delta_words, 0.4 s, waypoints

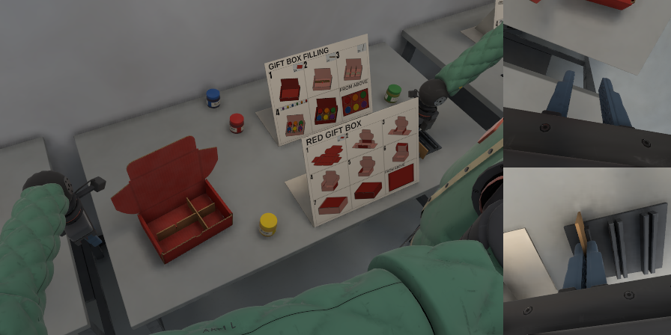R 611 1037 945, 0 100 -1, 90 0 44, 2. L -353 859 440, 11 99 8, 57 0 -82, 32. Base. Camera 1076, 3 80 61, 100 -4 0

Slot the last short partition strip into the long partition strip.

R right 16 up 137 away 25 tipaway 0 close 2 L right 1 up 1
